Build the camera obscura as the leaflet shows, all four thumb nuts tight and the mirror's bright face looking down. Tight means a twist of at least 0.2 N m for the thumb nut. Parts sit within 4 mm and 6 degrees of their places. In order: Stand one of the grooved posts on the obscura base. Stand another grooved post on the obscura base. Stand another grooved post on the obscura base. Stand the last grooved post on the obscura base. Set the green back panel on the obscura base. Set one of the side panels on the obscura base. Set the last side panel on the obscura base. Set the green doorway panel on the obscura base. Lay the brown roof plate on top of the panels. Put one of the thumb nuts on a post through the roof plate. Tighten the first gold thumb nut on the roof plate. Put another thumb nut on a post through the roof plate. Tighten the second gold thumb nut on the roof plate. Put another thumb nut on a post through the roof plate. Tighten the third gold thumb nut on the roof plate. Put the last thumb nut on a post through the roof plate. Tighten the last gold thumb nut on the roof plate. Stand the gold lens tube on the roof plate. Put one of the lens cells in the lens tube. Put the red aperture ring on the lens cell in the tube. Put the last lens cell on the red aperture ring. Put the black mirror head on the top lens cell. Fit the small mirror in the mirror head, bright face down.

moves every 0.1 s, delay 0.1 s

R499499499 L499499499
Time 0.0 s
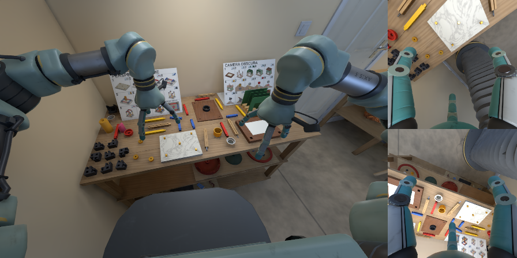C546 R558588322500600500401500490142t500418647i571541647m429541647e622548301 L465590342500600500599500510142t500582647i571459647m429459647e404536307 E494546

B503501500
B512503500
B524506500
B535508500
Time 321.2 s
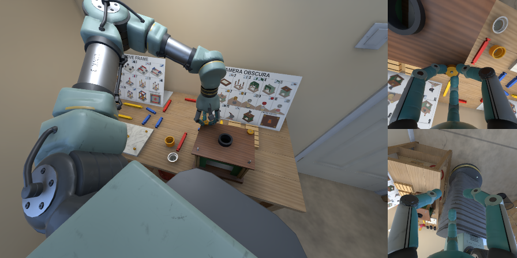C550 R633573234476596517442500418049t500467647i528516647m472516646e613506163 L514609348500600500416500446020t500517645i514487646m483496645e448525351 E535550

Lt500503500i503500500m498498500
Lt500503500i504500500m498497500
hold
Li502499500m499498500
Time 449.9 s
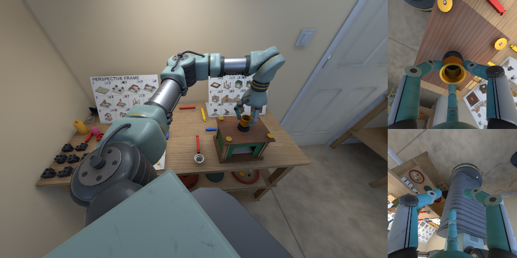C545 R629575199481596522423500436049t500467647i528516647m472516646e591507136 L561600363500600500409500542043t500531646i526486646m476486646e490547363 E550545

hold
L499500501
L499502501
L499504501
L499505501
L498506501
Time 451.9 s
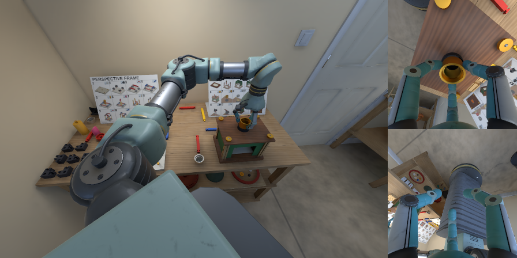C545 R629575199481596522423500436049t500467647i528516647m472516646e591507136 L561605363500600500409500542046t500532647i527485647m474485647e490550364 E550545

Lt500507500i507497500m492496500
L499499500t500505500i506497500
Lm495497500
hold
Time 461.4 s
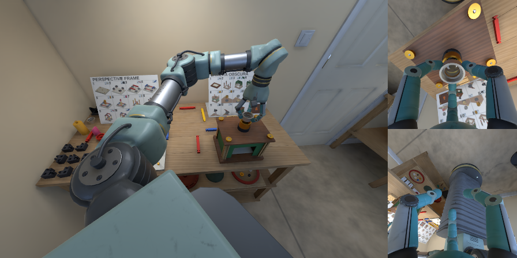C545 R629576199481596522423500436049t500467647i528516647m472516646e591507136 L561596363500600500400500491043t500529646i526485646m475485646e491547363 E550545

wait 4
L498499500
hold
hold
L498501500
L499502500
L499505500
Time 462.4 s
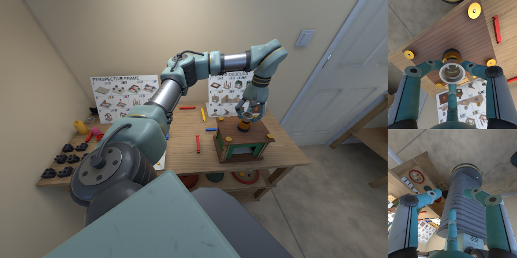C545 R629576199481596522423500436049t500467647i528516647m472516646e591507136 L561596363500600500400500491043t500529646i526485646m474485646e491547363 E550545

L499506500
L499507500
L498507500
hold
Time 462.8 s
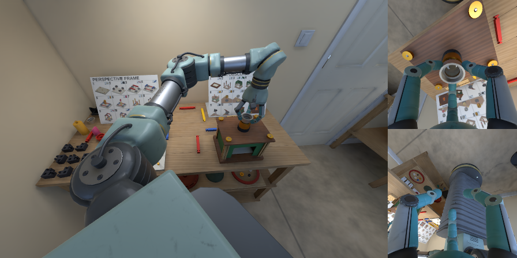C545 R629576199481596522423500436049t500467647i528516647m472516646e591507136 L561598363500600500400500491043t500529646i526485646m474485646e491549363 E550545

L498502500
hold
hold
L499502500
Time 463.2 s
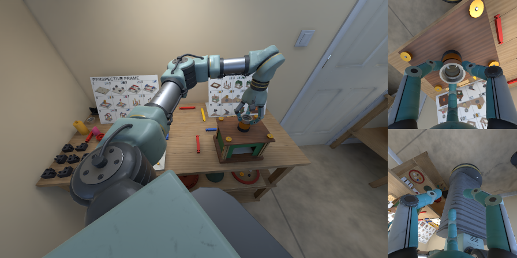C545 R629576199481596522423500436049t500467647i528516647m472516646e591507136 L560599363500600500400500491041t500528646i525486646m475486646e490550363 E550545

L499505500t500491497i488506495m511507496
L499505499t500496499i495502499m504503499
L499503499t500501500i500501500m501500500
Lt500502500i501500500m499499500
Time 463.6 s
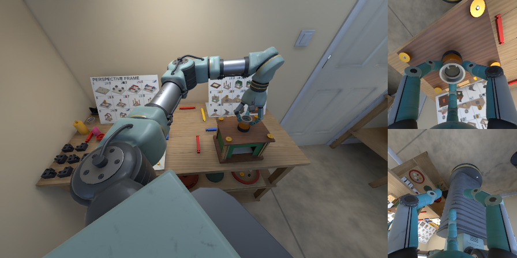C545 R629576199481596522423500436049t500467647i528516647m472516646e591507136 L561601363500600500400500491043t500530646i525485646m473486646e490550364 E550545

Lt500503500i503499500m498499500
Lt500503500i503498500m498498500
Lt500507500i507496500m494496500
hold
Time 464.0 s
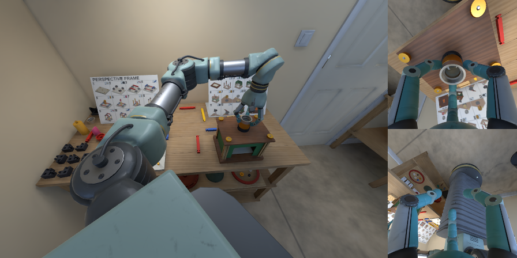C545 R629576199481596522423500436049t500467647i528516647m472516646e591507136 L561601363500600500400500491049t500533646i528484647m471484647e491551363 E550545

hold
Lm499499500
L499497500
L498491500
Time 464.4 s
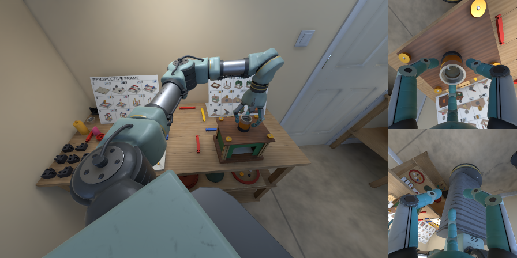C545 R629576199481596522423500436049t500467647i528516647m472516646e591507136 L561601363500600500400500491062t500539646i533480647m466481647e491551364 E550545

L498483500
L498471500
L495465501t500501500i501500500m499499500
L480469506
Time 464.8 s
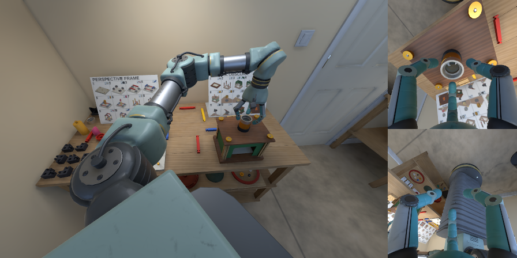C545 R629576199481596522423500436049t500467647i528516647m472516646e591507136 L560596363500600500400500491062t500539646i534480647m466481647e490548363 E550545

L460481511
L443495515
L435504516
L432510516
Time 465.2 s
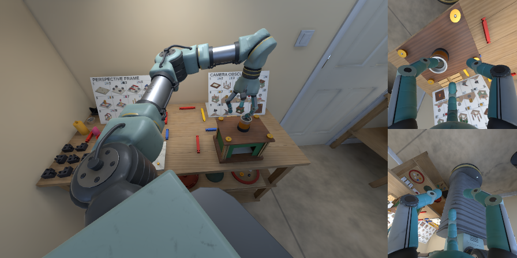C545 R629576199481596522423500436049t500467647i528516647m472516646e591508136 L548590367500600500400500491063t500540646i534480647m465480647e481544365 E550545

L431513515
L430515514
L429517514
L427517513
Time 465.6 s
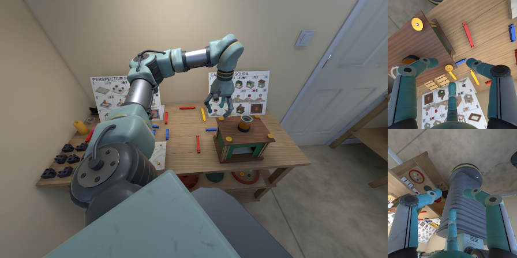C545 R629576199481596522423500436049t500467647i528516647m472516646e592507136 L527594372500600500400500491064t500540646i534480647m465480647e460547365 E550545

L426516513
L427516512
L427516511
L428517511
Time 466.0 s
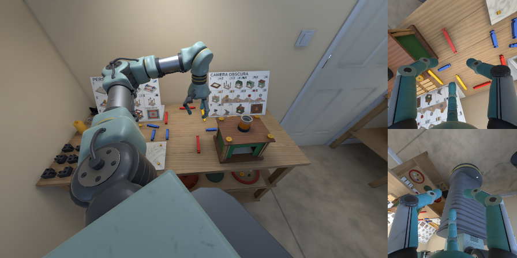C545 R630576199481596522423500436049t500467647i528516647m472516646e592507136 L504600376500600500400500491064t500540646i534480647m465480647e438552361 E550545

L427517510
L426518509
L425518508
L425519506e452511461
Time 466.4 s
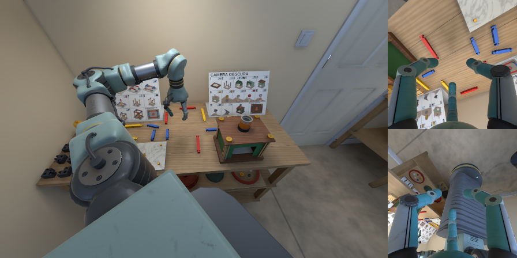C545 R630576199481596522423500436049t500467647i528516647m472516646e592508136 L480606380500600500400500491064t500540646i534480647m465480647e419556351 E550545

L426519506e457512461
L426519504e460513460
L426518504e464509461
L425518503e468506462
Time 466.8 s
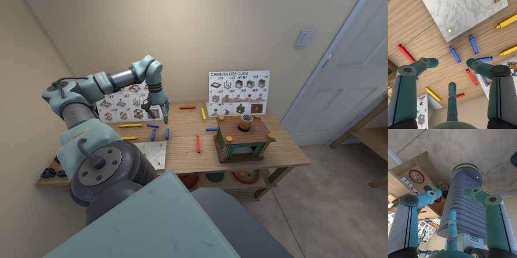C545 R630575199481596522423500436049t500467647i528516647m472516646e592507136 L456612382500600500400500491064t500540646i534480647m465480647e404559339 E550545

L425518501e471504462
L426519500e474503463
L427519499e478503466
L426519499e482503470
